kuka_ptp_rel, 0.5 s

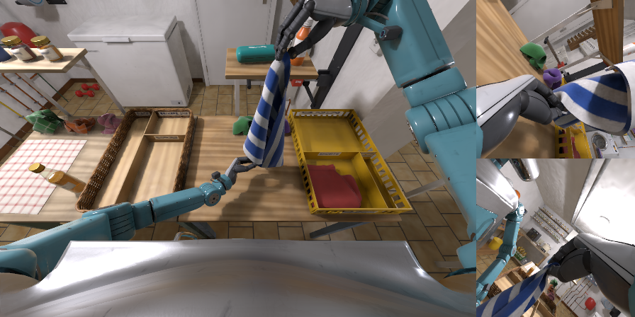R joints 77 29 -42 68 133 -90 -60, 475 -95 494, -19 61 -77, -22 74 63, 0, tips 17 43 123, 21 56 125, 5 47 126. L joints 29 18 -78 71 63 26 86, 434 -76 123, 12 -98 18, -94 -6 33, 0, tips 12 -45 122, 21 -49 123, 3 -51 124. Torso joints 418. Base. Head 0 57. Camera 106 0 661, 54 0 -84, 0 -100 0

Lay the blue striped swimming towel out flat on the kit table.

R: PTP_REL {A1 -3.32, A2 10.42, A3 -0.47, A4 18.33, A5 -6.23, A6 19.08, A7 13.98}
L: PTP_REL {A1 -7.61, A2 1.77, A3 10.08, A4 9.17, A5 3.77, A6 -8.81, A7 -18.01}
